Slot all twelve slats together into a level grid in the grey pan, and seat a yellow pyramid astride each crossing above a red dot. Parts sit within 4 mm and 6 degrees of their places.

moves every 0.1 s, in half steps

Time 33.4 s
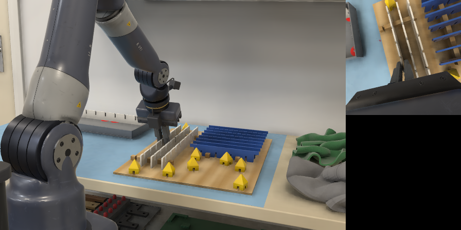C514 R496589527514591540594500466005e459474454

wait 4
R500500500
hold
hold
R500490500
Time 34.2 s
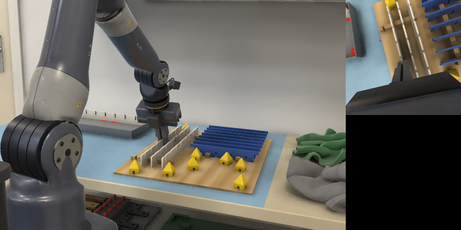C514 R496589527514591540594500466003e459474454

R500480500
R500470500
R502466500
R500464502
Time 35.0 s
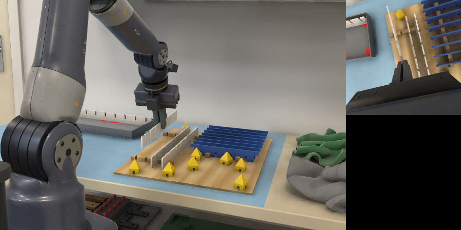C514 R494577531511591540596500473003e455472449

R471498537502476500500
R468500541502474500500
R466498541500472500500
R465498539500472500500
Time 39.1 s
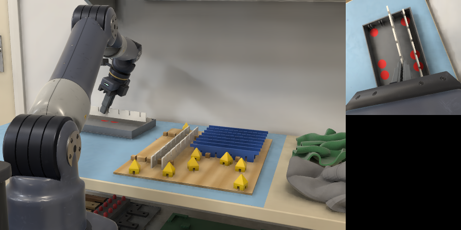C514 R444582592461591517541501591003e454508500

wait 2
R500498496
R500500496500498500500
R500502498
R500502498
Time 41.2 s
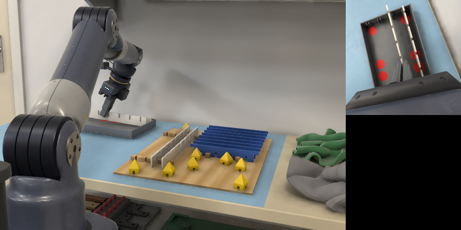C514 R445586592461590517541501591003e455509501

R502498498
hold
R500496498
R500500498
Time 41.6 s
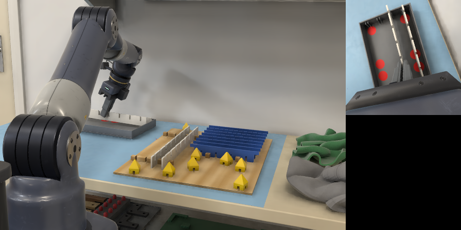C514 R445585592461591517541501591003e454509501

R500502498
R500502498
R500502498
hold
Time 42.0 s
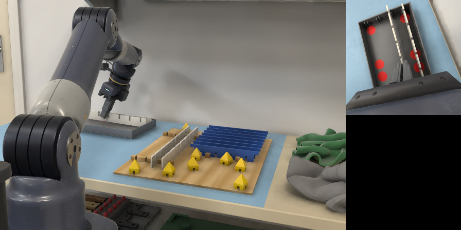C514 R444586592461591517541501591003e454509501

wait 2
R502498496
R502502496
R502504498
R500506498
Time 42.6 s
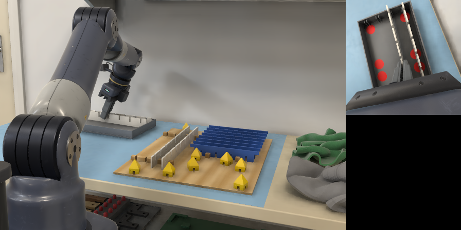C514 R445587591461591517541501591003e454509501

R500504498
R500504498
hold
R500502498500500500515
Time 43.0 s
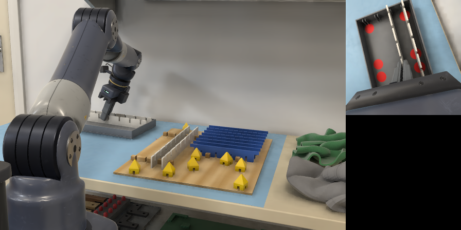C514 R445588591462591517541501591003e454510502

R500502498502500502511
hold
R502496498
hold
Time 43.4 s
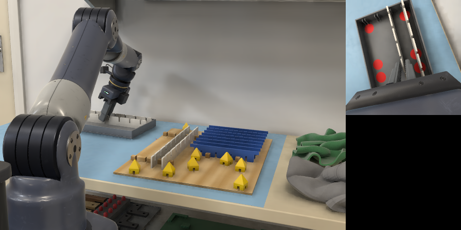C514 R444589591461591517541500591014e454510501

hold
hold
R500488498
R500478500
R500468500
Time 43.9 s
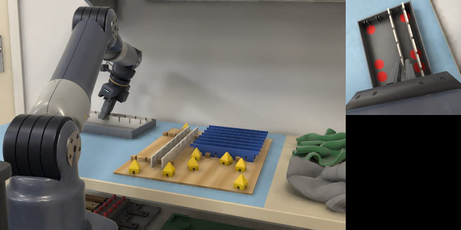C514 R444587591461590517541500591014e454509501

R502462496500500500505
R505462491
R509470489500504500500
R516480480500512500497
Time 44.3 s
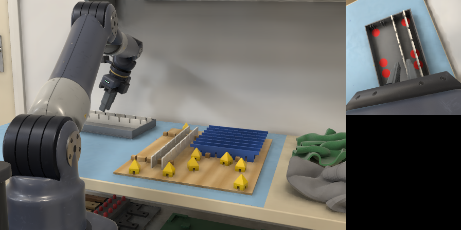C514 R445579590461591518542500591019e454506499

R526490472500520500500
R531494465500526500500
R532498459500528500500
R534498457500526500500
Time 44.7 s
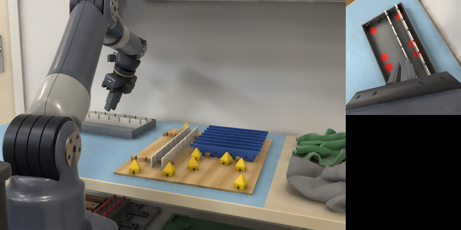C514 R452578583465591524558500582016e456497491

R536498457500526500500
R538500456500528500500
R536498455500528500500
R538498454498528500500
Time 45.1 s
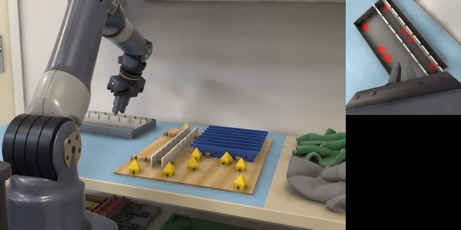C514 R460578574471590531574500568016e457489482

R536498457498526498500
R538498456500526498500
R538496456500526500500
R538496456500528500500
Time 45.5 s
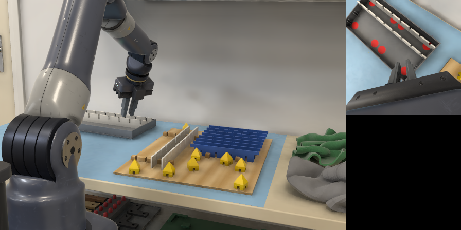C514 R468578565478591536586500551016e458483474

R538498456500528500500
R536500457500526500500
R538500456500526500500
R536500457500528500500
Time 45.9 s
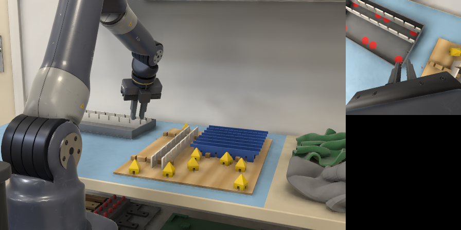C514 R476578556486590540595500532016e458479466

R536500457500528500500
R536498455498528498500
R538498454498526498500
R536500457500526500500
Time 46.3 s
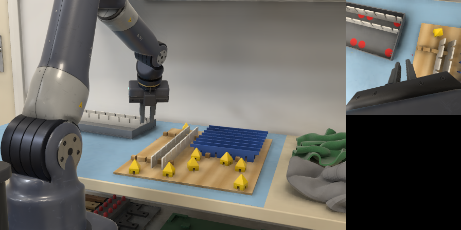C514 R483578547494591542599500514016e458476459

R536500457500528500500
R536500455500528500500
R538500454500526500500
R538502454500526500500
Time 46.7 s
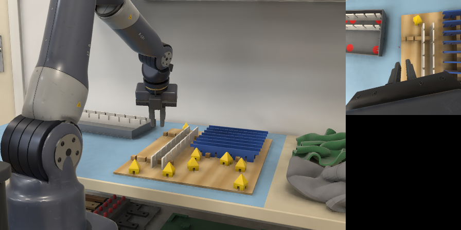C514 R493578536503591542600501491016e458474453

R538502456500528500500
R534502459500526498500
R529502463498524498500
R522508472498518500500
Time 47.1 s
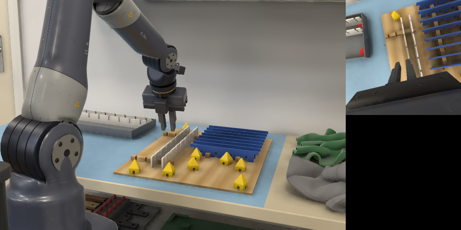C514 R500579528512591541596500471016e457473449

R516512482500512500500
R509520491
R504526496
R502528498
